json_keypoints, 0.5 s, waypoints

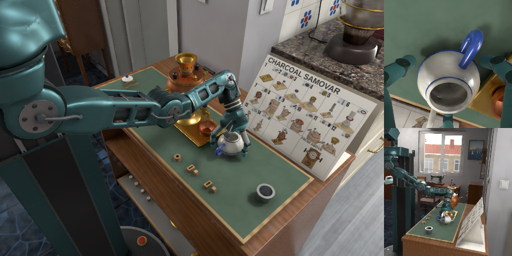R 94 551 49, 0 -1 -100, -100 3 0, 112, tips 0 -65 153, 56 32 152, -56 32 152. Base. Camera 563 -23 778, -57 47 -67, 63 77 0
{"arm": {"points": [94.1, 552.2, 169.0, 160.5, 549.6, 49.1, 28.1, 553.1, 48.8], "thumb": [0.0, -64.5, 152.7], "index": [55.7, 32.1, 152.4], "middle": [-56.1, 32.4, 152.4]}, "base": [0.0, 0.0, 0.000]}

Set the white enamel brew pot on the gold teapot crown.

{"arm": {"points": [94.0, 552.1, 168.8, 154.7, 549.9, 49.0, 33.9, 553.1, 48.7], "thumb": [0.0, -57.5, 152.7], "index": [51.7, 29.1, 152.4], "middle": [-51.1, 29.4, 152.4]}, "base": [-0.2, 0.0, 0.000]}
